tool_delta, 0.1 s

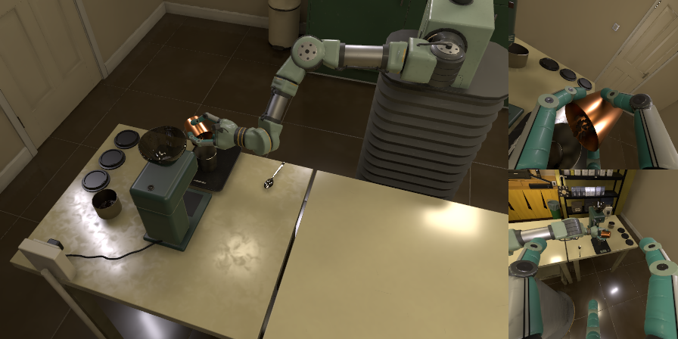R 233 534 1344, -54 50 -68, -59 36 73, 142, tips 0 -82 147, 71 41 147, -71 41 147. L -214 929 972, -93 13 35, 5 -89 46, 55, tips 0 21 147, 19 -10 147, -56 -32 147. Camera 1111, -2 76 65, 100 3 0

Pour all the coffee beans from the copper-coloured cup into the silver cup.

R500500500500500500500 L505497493489498488485t500497499i490499497m517509500
